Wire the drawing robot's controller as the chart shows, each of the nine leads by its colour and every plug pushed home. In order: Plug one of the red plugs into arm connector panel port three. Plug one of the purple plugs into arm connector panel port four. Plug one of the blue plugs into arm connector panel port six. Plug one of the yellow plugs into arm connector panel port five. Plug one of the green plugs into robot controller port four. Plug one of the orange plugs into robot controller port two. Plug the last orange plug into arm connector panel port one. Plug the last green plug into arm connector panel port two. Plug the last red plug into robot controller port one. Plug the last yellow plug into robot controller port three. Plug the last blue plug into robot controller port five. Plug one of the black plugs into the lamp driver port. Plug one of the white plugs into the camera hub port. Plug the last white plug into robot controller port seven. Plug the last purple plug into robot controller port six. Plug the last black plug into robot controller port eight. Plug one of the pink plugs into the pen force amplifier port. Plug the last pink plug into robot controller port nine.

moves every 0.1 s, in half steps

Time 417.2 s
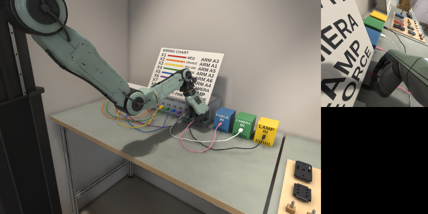C520 R555610501498594535573525437000t523542628i525566631m508554576r486552568e472563435

R506500510500504500500t503515493i503486492
R507500512t503516492i503485491
R507500512500502500500t504518490i504483489
R507498512
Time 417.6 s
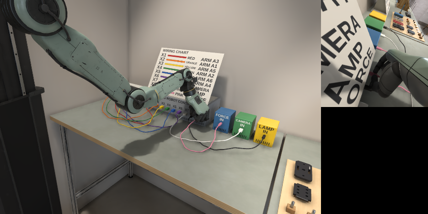C520 R556610502499593536572526435000t522543628i525566631m508554576r486552568e473562437

R508498515
R510500516
R511500519t503517491
R511498519
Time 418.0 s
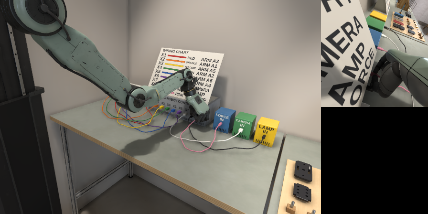C520 R556611503499593536572526435000t521543628i525567631m508554576r486552568e474561437

R509498518
R506498514
hold
hold
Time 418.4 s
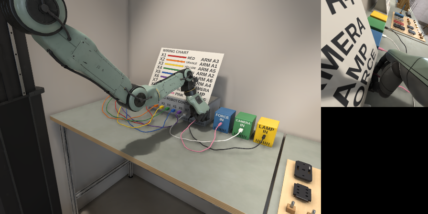C520 R557611503499593536572526435000t520543628i525567631m508554576r486552568e474560438

R500498504t502509496i502490495
R496500498t501500500i500499500
R496500498t500499500i500501500
hold
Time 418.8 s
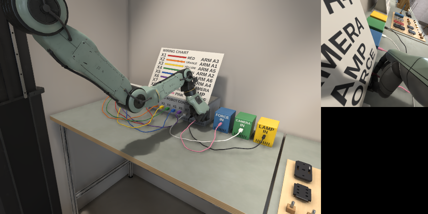C520 R557611503499593536572526435000t521542628i524568632m508554576r486552568e474561437

R498502499t499499499i500501499
Rt500498500
Rt500495500i500505500m500500501r500500501
Rt501494500i499509499m500499506r500498505
